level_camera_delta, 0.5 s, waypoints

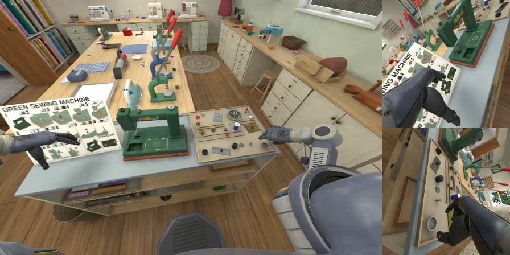R 403 559 382, 15 91 39, -92 -1 39, 34, tips 15 13 124, 16 80 125, 6 44 74, -10 41 66, -21 39 59. L -508 450 244, 0 100 0, -45 0 -89, 96, tips 15 12 123, 21 -106 124, 4 -106 125, -13 -107 122, -28 -104 102. Base. Head -11 50. Camera 624, 0 76 64, 100 0 0

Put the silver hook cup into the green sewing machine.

R509539495500499498501t500500500i500500500m500500501r500500500l500500500 L500500500 B500500500
